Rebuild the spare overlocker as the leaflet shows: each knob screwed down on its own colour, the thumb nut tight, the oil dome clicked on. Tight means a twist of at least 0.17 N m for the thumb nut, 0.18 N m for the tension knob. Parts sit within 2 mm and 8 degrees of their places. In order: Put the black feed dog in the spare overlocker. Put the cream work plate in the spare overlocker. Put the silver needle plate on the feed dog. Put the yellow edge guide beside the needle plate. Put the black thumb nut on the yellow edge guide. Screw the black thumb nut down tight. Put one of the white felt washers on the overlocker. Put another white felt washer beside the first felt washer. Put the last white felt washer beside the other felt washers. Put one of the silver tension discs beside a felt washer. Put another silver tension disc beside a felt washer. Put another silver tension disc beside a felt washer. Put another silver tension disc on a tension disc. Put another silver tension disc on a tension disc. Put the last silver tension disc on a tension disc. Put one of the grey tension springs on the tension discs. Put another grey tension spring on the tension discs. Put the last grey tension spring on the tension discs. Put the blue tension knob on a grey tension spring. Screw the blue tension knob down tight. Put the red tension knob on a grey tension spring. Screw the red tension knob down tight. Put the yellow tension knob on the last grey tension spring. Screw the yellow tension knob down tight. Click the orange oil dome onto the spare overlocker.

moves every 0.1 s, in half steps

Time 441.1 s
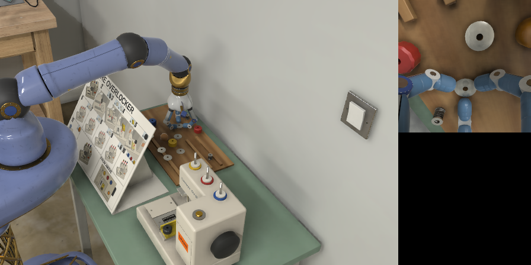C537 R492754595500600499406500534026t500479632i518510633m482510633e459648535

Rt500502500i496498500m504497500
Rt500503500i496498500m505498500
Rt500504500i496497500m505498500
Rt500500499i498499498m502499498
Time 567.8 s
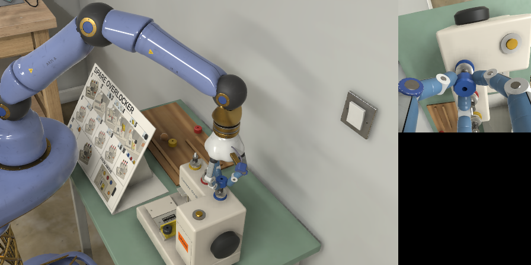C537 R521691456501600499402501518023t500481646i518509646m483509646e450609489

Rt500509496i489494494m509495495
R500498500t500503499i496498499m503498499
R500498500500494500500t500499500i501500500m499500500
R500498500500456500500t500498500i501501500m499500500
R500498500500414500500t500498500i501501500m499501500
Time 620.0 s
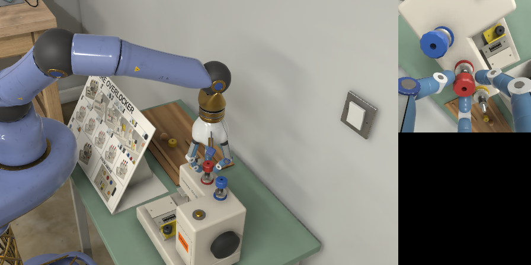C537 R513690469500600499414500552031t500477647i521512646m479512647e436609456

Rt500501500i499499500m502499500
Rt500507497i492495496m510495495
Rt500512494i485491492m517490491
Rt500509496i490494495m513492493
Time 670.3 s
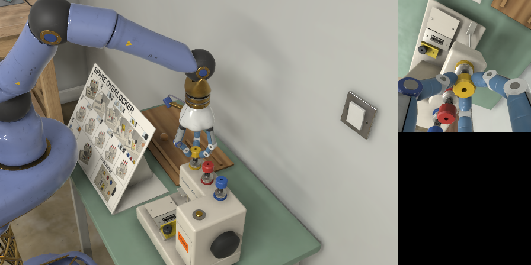C537 R506691484500600501594500533022t500481645i516509645m483510646e431598470

R500496498500608500500m523483484e499490524
R500496498500608500500
R498498496500608500500
R498498498500606500500
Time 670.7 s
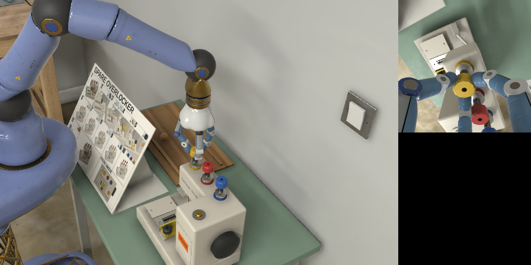C537 R506691484500600501588500453022t500481645i516509645m484510646e432596475

R498496498500606500500
R498496498500608500500e499494518
R498498498500608500500
R498498498500608500500
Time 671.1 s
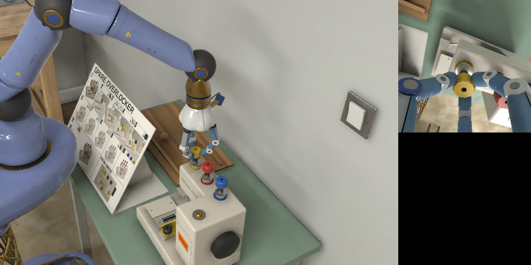C537 R507691484501600501526501403022t500481645i516509645m484510646e432595480

R496498500500608500500
R496496500500606500500
R496496500500606500500m522482484e499496518
R498496500500606500500
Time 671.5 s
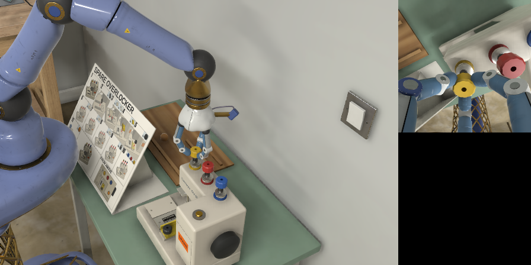C537 R506691483501600500447501415022t500481645i516509645m484510646e432594485

R498496500500608500500
R498496502500608502500
R500496502500600502500e501500516
R500496502498562500500
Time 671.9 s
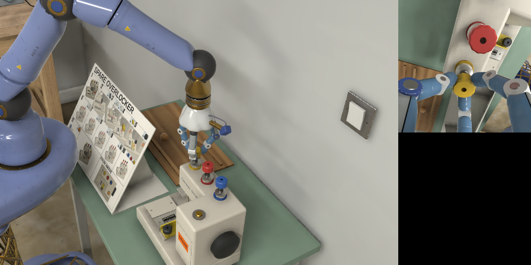C537 R506691483500600500403500475022t500481645i515509645m483509646e433594489

hold
R500496502500502500500
hold
Rt500515493i483492491m517487489
R500496502500500500500t500505498i494497497m506495497
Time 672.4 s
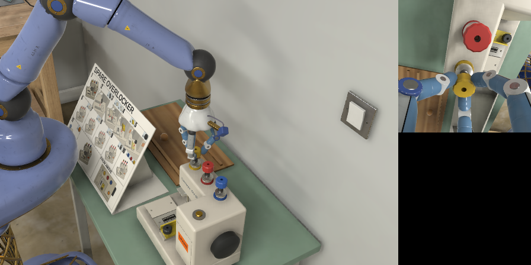C537 R506691483500600499402500478022t500481645i515509645m483510646e433594490

R500496502500494500500t500499500i501500500m499500500
R498496502500454500500t500499500i501500500m499500500
R498498500500412500500t500498500i501500500m499500500
R500500500500396500500t500498500i501500500m498501500
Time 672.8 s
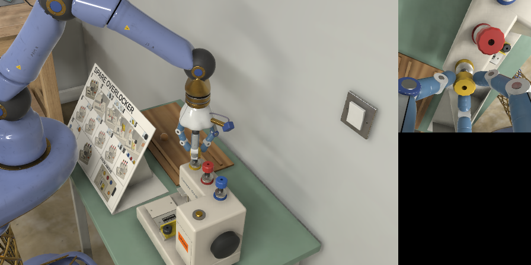C537 R506690483501600499415500447027t500478646i518511646m482510646e432594489

R500500500500394500500t500494500i505502500m495504500e499502476
R500500502500394500500t500493500i508504500m494504500
R498500500500392500500
R498500500500392500500m496502500
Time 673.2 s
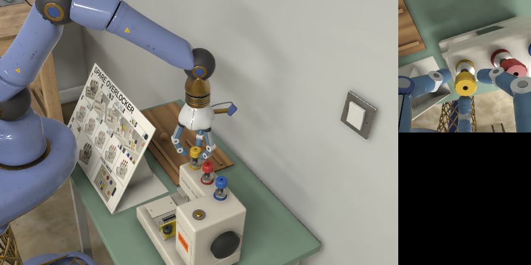C537 R506690484501600500481500402040t500471646i524514646m476514646e432594484

R500500500500394500500e499504474
R500500500500392500500
R500500498500392500500
R500500500500394500500t500500501
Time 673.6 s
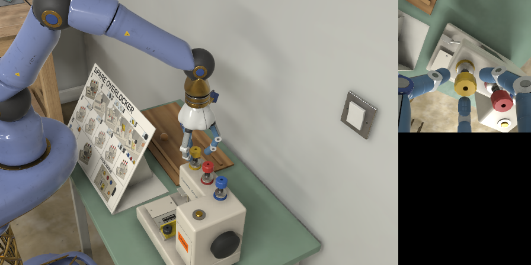C537 R506690484501600500559500419044t500470646i526515646m474515646e431595479

R498500502500394502500e501508472
R498500500500392502500
R500500498502394500500
R500500500500392500500
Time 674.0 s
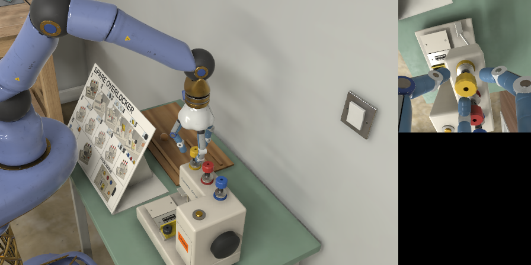C537 R506690484500600501599500488044t500470647i526515646m474515646e431596473

R500500502500392500500i500500501
R502500502500392500500e503514468
R502500498500392500500
R500500498500392500500
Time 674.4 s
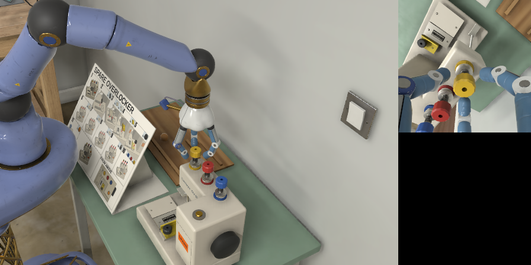C537 R505691484500600501576500565044t500470647i526515647m474515646e431599467

R500498500500394500500
R500500500500394500500e503520466
R500500500500392500500t500503500i497498500m502499501
R500500500500392500500t500504499i495498499m503499500
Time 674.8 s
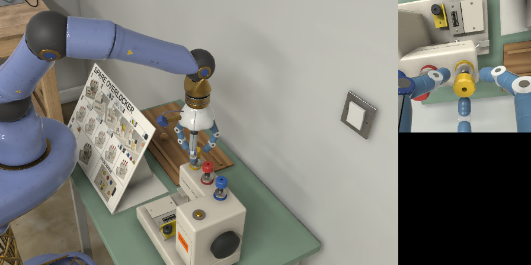C537 R505690484499600500504500600043t500471647i526515647m474515646e432603460

R500500500500394500500t500510496i488493495m511494496e505524468
R500500500500394500500t500502499i497498499m502499499
R500500500500392500500t500498501i503501501m499501501
R500502502500392500500t500495502m496502502e507528468
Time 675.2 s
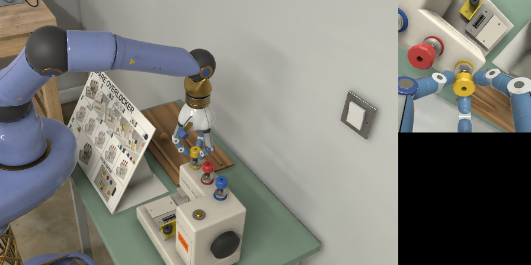C537 R505690483499600500430500571032t500476646i520511645m479512645e433608454

R502502500500400500500
R502500500500440498500
hold
R498500502500498500500
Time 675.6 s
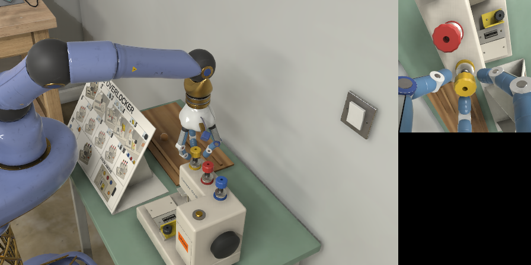C537 R506691483500600499405501530038t500473646i523513646m477513646e434611450

Rt500502500i498499500m502499500
Rt500505500i496498500m504498500
Ri496498500
Rt500505500i496498500m504498500
Rt500502500i498499500m502499500
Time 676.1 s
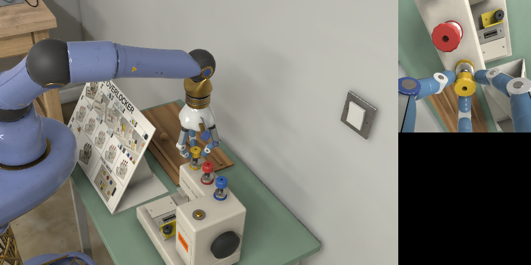C537 R506691483500600499405500531029t500478647i520511647m481511646e434611450

Rt500507497i490495496m509495496
Rt500516492i480489489m519489489
Rt500521489i475485483m524486484
hold
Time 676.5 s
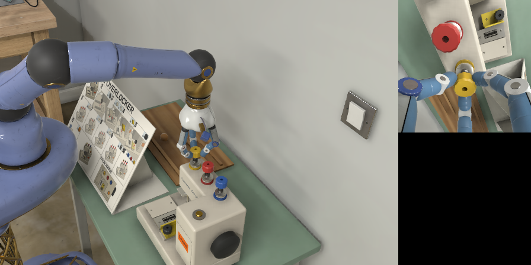C537 R506691483500600499405500531022t500480646i517510646m484509645e434611450

Rt500518491i478487486m520488487
Rt500514493i482489490m516490491
Rt500515493
Ri482489489
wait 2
R498498500500544500500
R498496498500590500500e495478522
R500496498500608500500t500516492i481488488m517489489
